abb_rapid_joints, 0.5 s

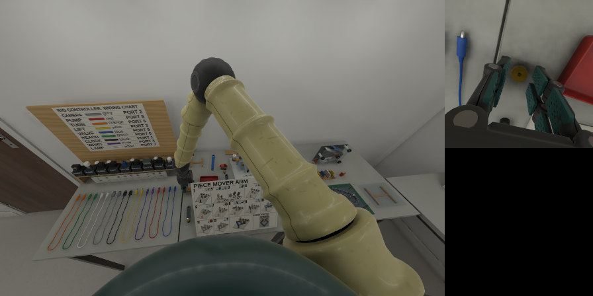R joints 112 -21 24 95 -43 -22 68, 622 159 33, 0 0 -100, 2 -100 0, 36. Torso joints 784. Base. Head -5 45. Camera 131 -7 855, 70 -6 -71, -9 -100 0
MoveAbsJ [112.2,-21.3,23.8,95.1,-42.5,-21.5,67.8], vmax, fine, tool0;
g_MoveTo 36.3;
Set_torso [783.7];
Set_base [0.0,0.0,0.0];
Set_head [-5.1,45.0];

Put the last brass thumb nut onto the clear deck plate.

MoveAbsJ [111.0,-19.6,25.2,94.8,-47.9,-22.8,71.6], vmax, fine, tool0;
Set_torso [781.7];
